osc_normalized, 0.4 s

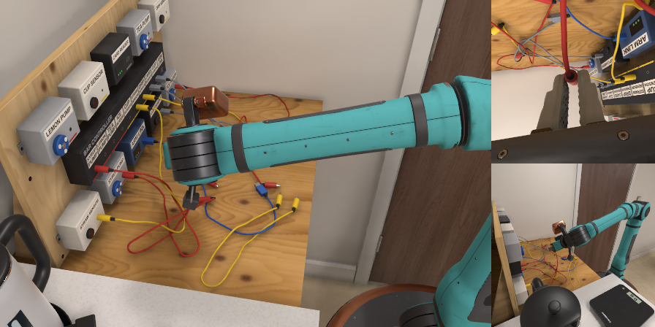R 531 -298 163, -1 -80 -60, 100 -1 0, 12. Camera 555 428 738, -13 -75 -65, -98 18 -1

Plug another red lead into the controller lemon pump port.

[0.113, -0.024, 0.020, -0.004, -0.004, 0.403, 1.00]
